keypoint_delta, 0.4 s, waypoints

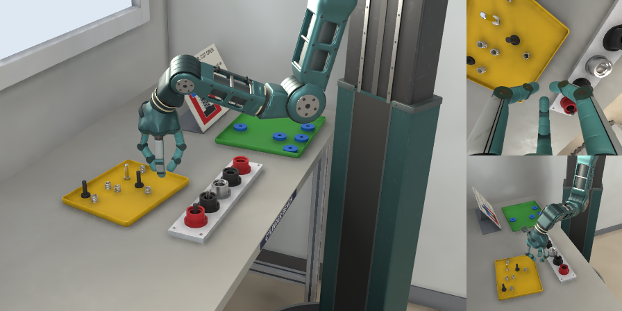R -157 657 1256, 1 100 -1, 88 -1 -48, 21, tips 0 -19 152, 16 10 153, -16 9 152. Base. Camera 1576, 0 45 90, 100 -1 0

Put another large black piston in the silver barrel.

R434523577496500505502500498t500500500i500500500m500500500 B500500500
